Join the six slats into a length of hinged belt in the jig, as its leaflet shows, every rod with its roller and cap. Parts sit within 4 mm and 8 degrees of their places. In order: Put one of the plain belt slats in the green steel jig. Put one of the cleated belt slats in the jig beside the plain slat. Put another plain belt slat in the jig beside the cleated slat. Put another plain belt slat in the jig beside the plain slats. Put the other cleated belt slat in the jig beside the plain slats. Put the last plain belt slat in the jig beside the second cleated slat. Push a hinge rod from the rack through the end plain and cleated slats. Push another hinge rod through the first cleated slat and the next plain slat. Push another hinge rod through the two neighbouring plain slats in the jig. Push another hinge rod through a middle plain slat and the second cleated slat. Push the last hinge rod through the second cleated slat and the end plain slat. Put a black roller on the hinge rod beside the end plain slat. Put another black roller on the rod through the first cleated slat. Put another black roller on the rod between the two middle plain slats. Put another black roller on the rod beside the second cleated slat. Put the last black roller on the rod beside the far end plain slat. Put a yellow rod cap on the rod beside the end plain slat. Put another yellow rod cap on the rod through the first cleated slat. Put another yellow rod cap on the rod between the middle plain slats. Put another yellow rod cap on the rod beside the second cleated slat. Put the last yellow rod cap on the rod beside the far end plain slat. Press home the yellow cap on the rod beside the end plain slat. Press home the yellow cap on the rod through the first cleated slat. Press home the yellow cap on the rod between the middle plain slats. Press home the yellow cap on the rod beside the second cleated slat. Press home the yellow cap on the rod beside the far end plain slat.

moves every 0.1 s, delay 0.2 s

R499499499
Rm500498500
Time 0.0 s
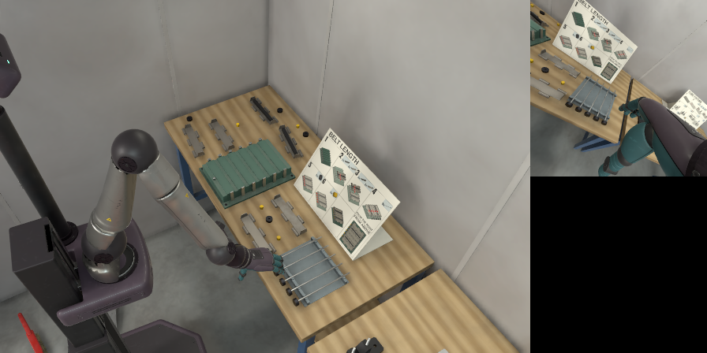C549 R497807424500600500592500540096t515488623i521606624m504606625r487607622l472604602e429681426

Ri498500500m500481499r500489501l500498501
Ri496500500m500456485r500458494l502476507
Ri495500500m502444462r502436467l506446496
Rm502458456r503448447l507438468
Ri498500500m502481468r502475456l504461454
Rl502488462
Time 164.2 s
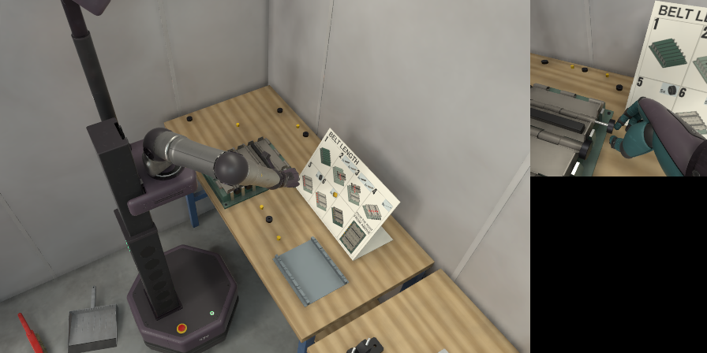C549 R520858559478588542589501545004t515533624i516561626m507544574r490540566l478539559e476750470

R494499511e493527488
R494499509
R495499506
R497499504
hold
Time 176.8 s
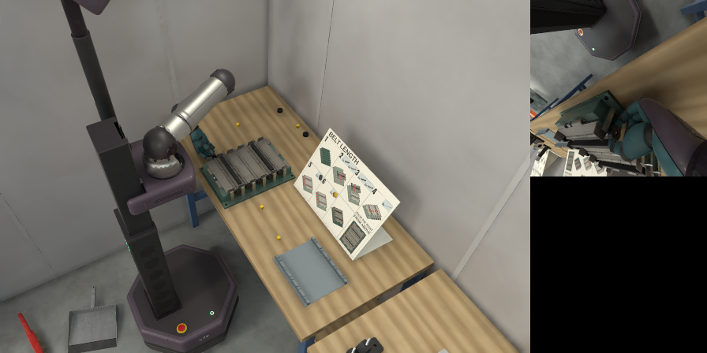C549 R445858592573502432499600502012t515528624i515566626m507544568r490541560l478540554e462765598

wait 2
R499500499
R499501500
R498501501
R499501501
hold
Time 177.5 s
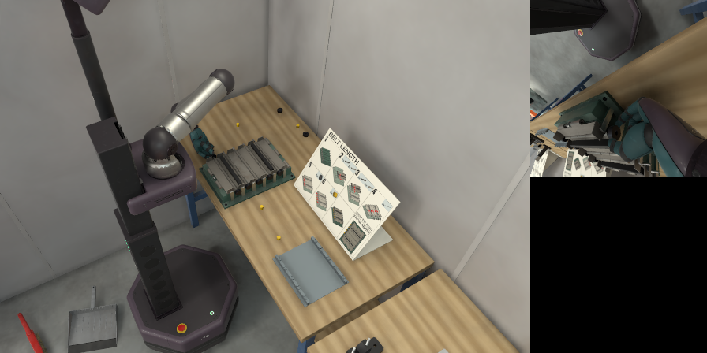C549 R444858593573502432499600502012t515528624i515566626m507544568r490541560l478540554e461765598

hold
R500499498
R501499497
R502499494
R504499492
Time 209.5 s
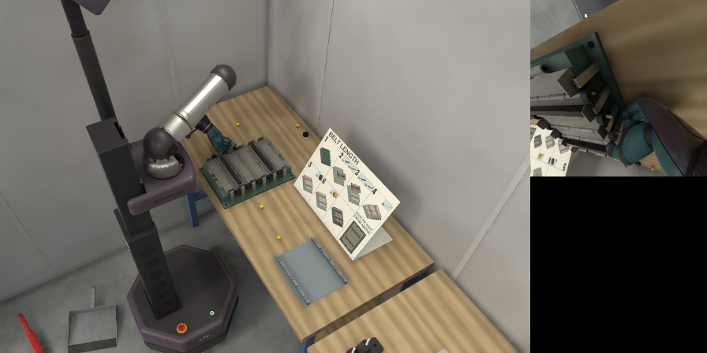C549 R468858604591502458499600501024t515519624i515574625m506543569r490541561l478540556e463758595

R494499508m500501503r500500502l500500502e496505504
R487498518501500501500e493505506
R480497529503500503500e490505508
R472497537507499509500e492499505
R465496542512497517500e499492499
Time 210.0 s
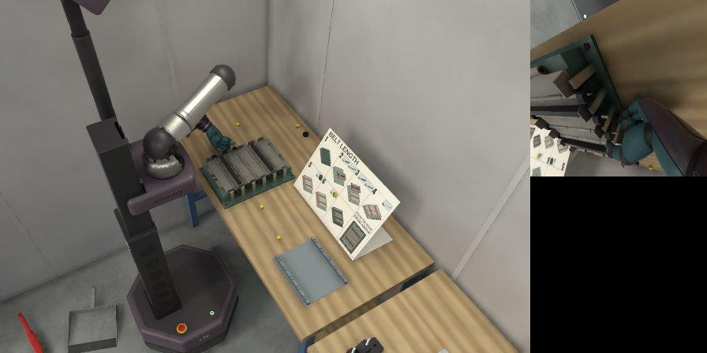C549 R466858606591502458499600502024t515520624i515574625m506543574r490540566l479539559e462759596

R460494543517496524500e508485491
R457493543521496529500e517484484
R456493544523496531500e523488480
R456493544524496532500e526493478
R457493544524495533500e527500478
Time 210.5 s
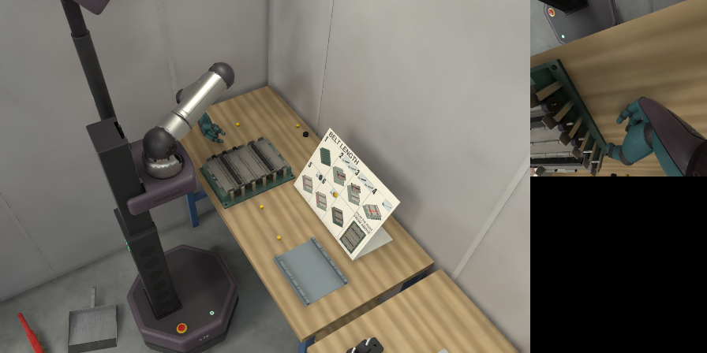C549 R452858624588530464475595518024t515520624i515574625m506544574r490540566l479539560e462756595

R457494543525495533500e528506477
R457495542525495533500e528515478
R458496542524496533500e527522479
R459496541523495532500e525529481
R462497539522496531500e523535482
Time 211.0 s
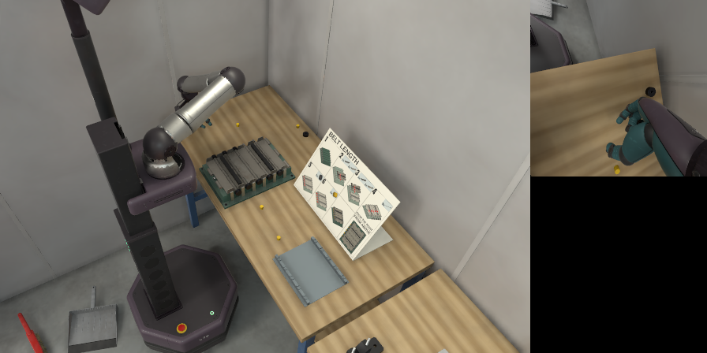C549 R433858643565575487435563543024t515520624i515574625m506544574r490540566l479539560e473756587

R465497534521496528500e518539486
R471498529518497524500e515539487
R477499523515497519500
R484500516511498514500
R489499510507499509500
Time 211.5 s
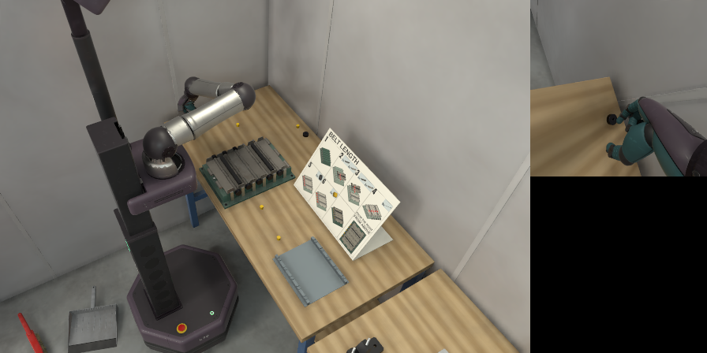C549 R416857661528594516415517551024t515520624i515574625m506544574r490540566l479539560e481769580

hold
hold
hold
hold
hold
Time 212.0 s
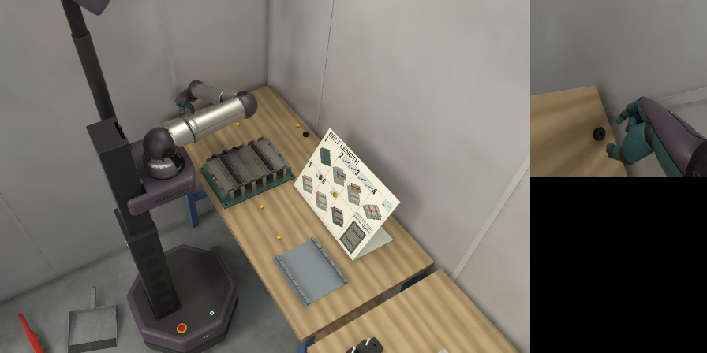C549 R411857666516595526414500550024t515520624i515574625m506544574r490540566l479539560e483776578

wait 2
R499503498
R499507498
R499514498
R500519499
R500522499e498517501
R500522498t500506500i500495500
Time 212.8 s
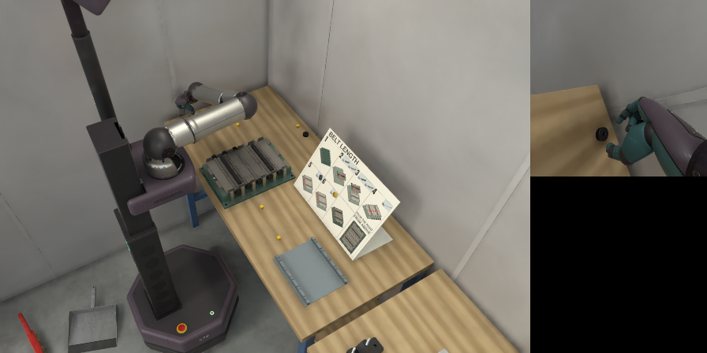C549 R411860666516595526414500550024t515520624i515574625m506544574r490540566l479539560e482777579

R499517498t500502500i500498500
R500512498t500505499i500495499m500500498r500500498l500500498
R499506499t499504500i499496500m500500501r499500500l501500500
Rm500500501l501500500
Ri500497501m500500501r500500501l500500501
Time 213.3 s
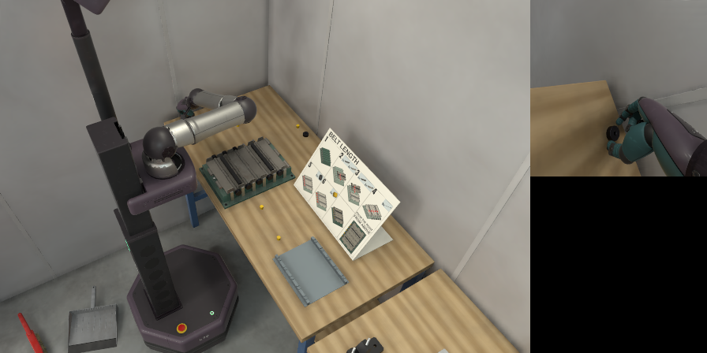C549 R411868666516595526414500550018t516524624i516570625m506544573r490540565l479539559e482783579

Rt500504500i500495500
Rt500501500i500498500
Rt501505499i501495499m500500498r500500498l500500498
R500496499m500500497r500500497
R500490499i501494499m500500497l501500497
R503483496499501498500m500500497r500500497
R510478492495502494500i500495499m500500497r500501498l501501498
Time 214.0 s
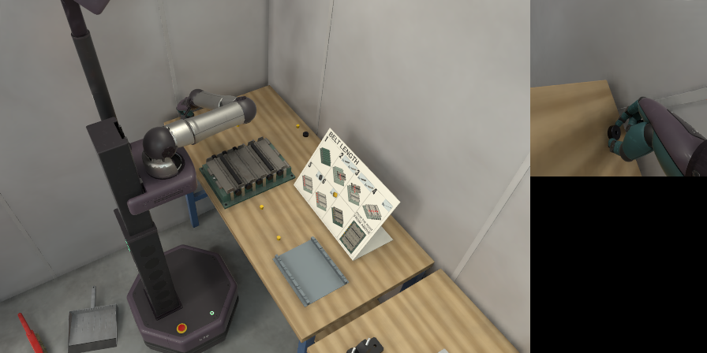C549 R411868666516595526414500550012t515528624i515567626m506544573r490540564l478539558e481783579

R520480484489504489500t500505499r500501498
R530485477483506483500l500501499e495463506
R538492470479507479500e491464509
R542496467477508476500e487465511
R545497466476509475500e484471514
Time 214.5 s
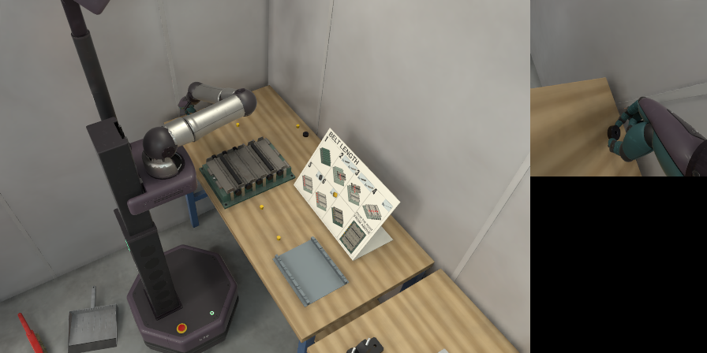C549 R417862662526595516416514553012t515528624i515566626m506544569r490541561l479540556e481773580

R545498466475509475500
R545498466475509475500t500506499i501495499m500500499l500500499
R545499466475509475500r500501499
R545499466476509475500e480494518
R546500466476509475500
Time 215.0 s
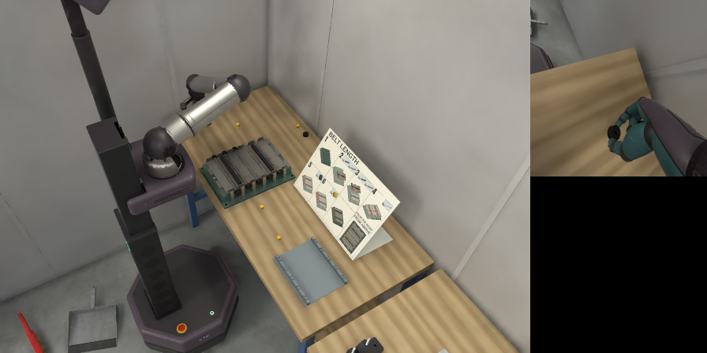C549 R436860647556580480435558549012t515528624i515566626m506544569r490541561l479540555e476761585

R546500466476509475500
R547501465475509475500
R545501466476509476500e484515516
R543501468478508478500e487519514
R538501471480507480500e489519511
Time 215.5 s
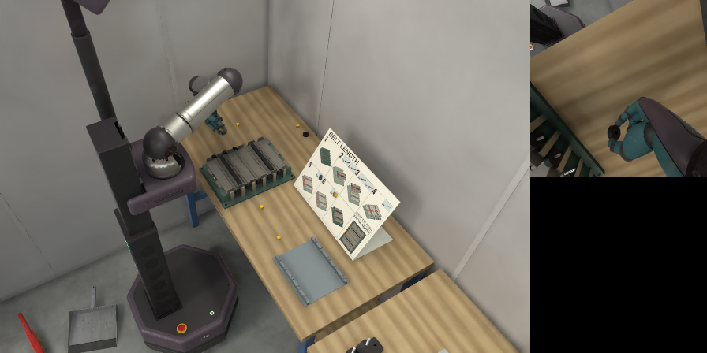C549 R456859632574545450467589530011t515528624i516566626m507544568r490542560l479540554e468759592

R533501475483506483500e490518510
R525501480487504486500e492516508
R518501485491503490500
R511501490494502494500
hold
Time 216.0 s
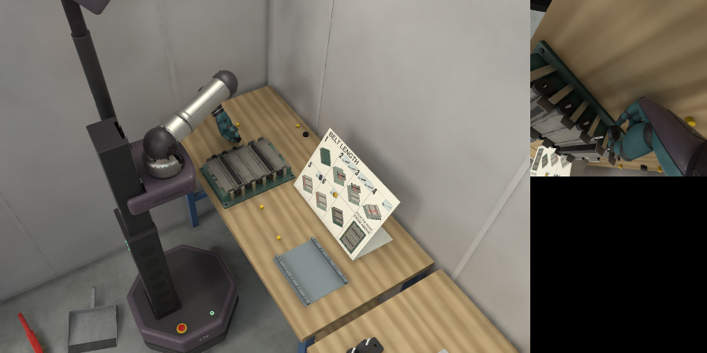C549 R472858620575507434495600505011t515528624i516566626m507544568r490542560l479540554e464766596

hold
R500499498
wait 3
Rt501504499i500495499
hold
hold
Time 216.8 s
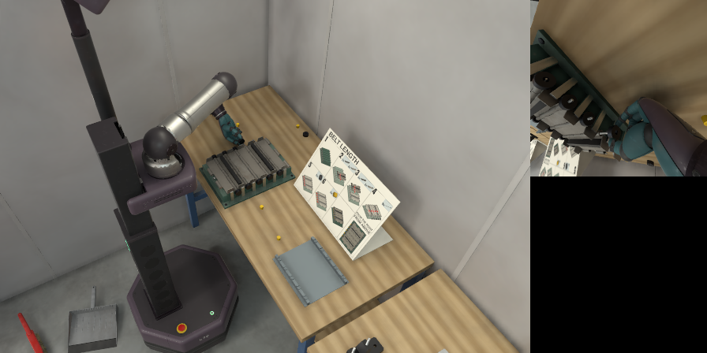C549 R475858617574500433500600500011t515528624i516566626m507544568r490542560l479540554e463768597

R501499497
R501499494501500501500
R503499492502500501500
R503499491502501501500
R503499492502501501500
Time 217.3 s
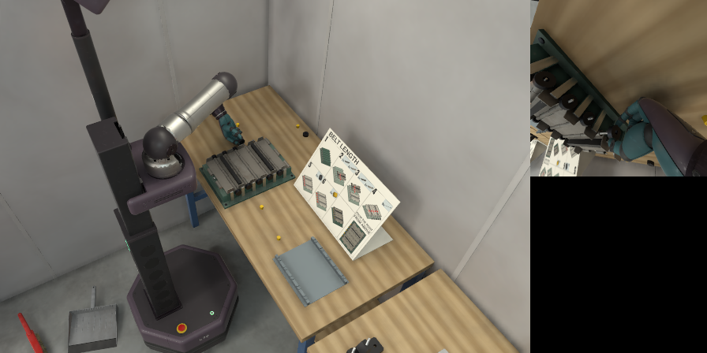C549 R475858617574500433500600500012t515528624i515566626m507544568r490542560l479540554e464768597

R502499494
R502498495
hold
R502498495
R502499494
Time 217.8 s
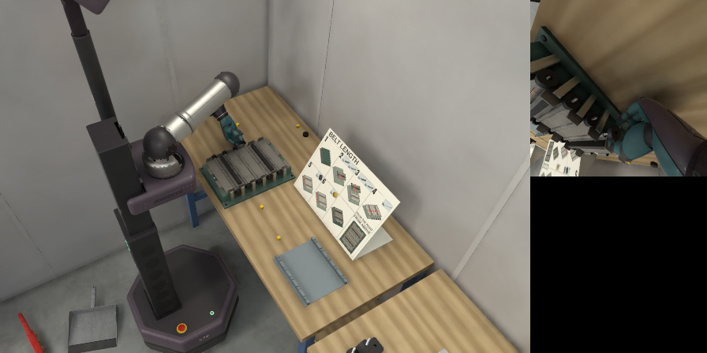C549 R476858614574503432498600502012t515528624i515566626m507544568r490542560l479540554e466766595

R504499491
R505499490
R505499490
R504499492
R502499494t499504499
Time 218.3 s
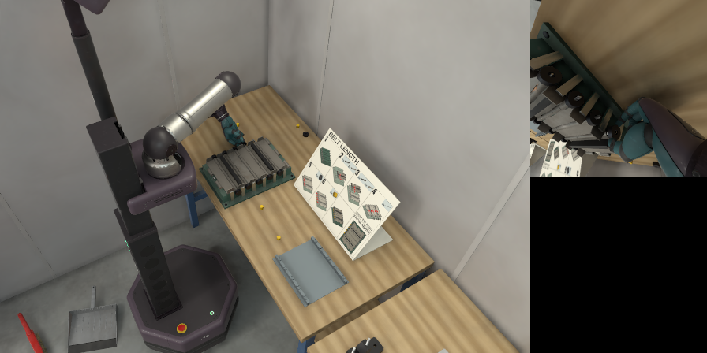C549 R477858612574503432498600502011t515528624i515567626m507544568r490542560l479540554e467764593

hold
hold
R500499499
hold
hold
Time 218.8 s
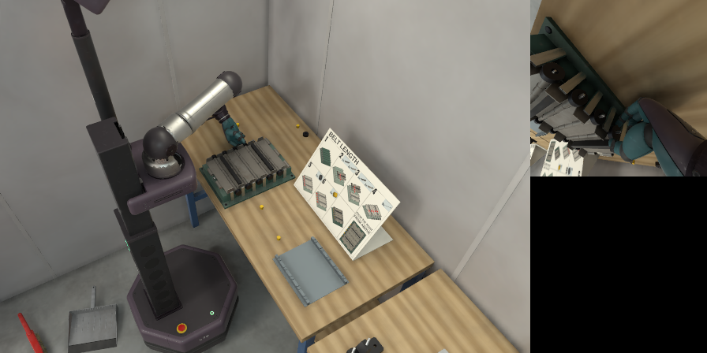C549 R478858610574503432498600502011t514528624i515567626m507544568r490542560l479540554e468764593

R500500499500501500500t500502499i500497499
R500500499500502500500t500501500i500499500
Rt500498500i500502500
Rt500496500i500504500
Rt500492500i500508500m500500502r500499501l500500501
Rm500499503r500500502l500500502
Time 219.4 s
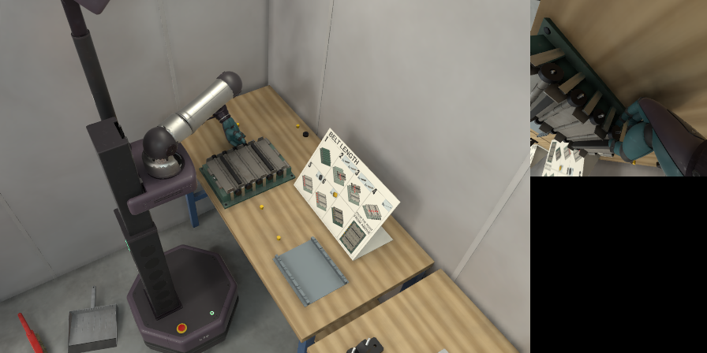C549 R479858610572503431498600502013t514527624i515567626m507544568r490542560l479540554e468764593

Ri500504499m500499504
Ri500500499m500500504r500500502l500500502
R498499502t501500500i500499500r500500502l500500502e500503500
R494498508m500501502e496506504
R491496516501500500500r499500502e493506506
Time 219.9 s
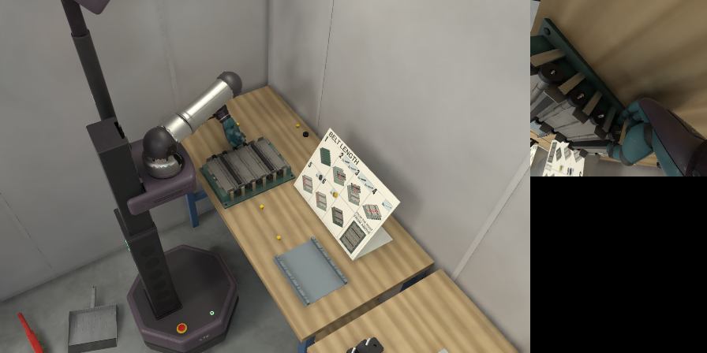C549 R478858610572503431498600502023t514520624i515574625m507543572r490542562l478540556e468764593

R489493525503500501500l500500501
R497483527508500504500
R512470525515500508500r500499501
R530459519522500512500l501499501e530455463
R545455515527499515500e541450445
